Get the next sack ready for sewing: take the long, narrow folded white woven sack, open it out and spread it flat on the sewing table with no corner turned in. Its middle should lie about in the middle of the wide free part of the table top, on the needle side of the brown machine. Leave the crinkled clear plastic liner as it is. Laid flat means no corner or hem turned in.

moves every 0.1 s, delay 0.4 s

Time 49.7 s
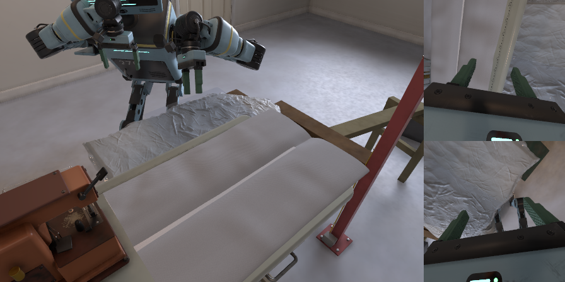C542 R417618488500600500401500512110e348598497 L485621447505584447446547569070e539615509

hold
hold
hold
hold
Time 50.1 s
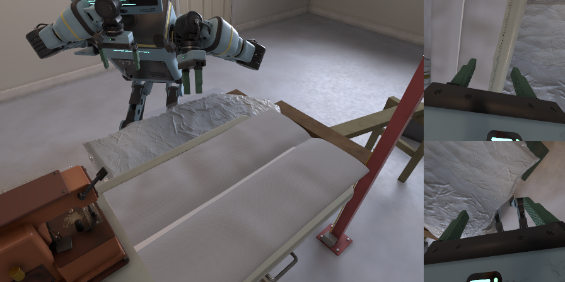C542 R417618488500600500401500512110e348598497 L485621447505584447446547569070e539615509

done
